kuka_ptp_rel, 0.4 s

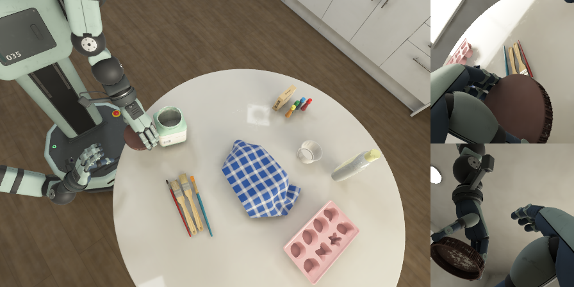R joints 47 26 84 72 -67 -48 -84, 462 21 153, 12 99 5, 8 -6 99, 81, tips 13 -29 92, 18 105 93, 3 109 93, -11 108 91. L joints 153 -2 24 127 23 8 20, 473 119 174, 0 0 -100, -100 -9 0, 81, tips 12 12 103, 18 -90 104, 3 -88 105, -11 -84 102. Torso joints 661. Camera 816 17 833, -26 36 -90, 63 77 12

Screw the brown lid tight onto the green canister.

R: PTP_REL {A1 -1.88, A2 2.03, A3 -4.22, A4 11.68, A5 3.68, A6 16.36, A7 -2.56}
R: SET_thumb({thumb_x -0.1, thumb_y 1.6, thumb_z 0.7})
R: SET_index({index_x -0.1, index_y 0.5, index_z 0.1})
R: SET_middle({middle_x 0.0, middle_y -1.1, middle_z 1.1})
L: PTP_REL {A1 1.69, A2 -2.26, A3 -0.36, A4 0.45, A5 6.66, A6 -6.02, A7 15.31}
L: GRIP(72.9)
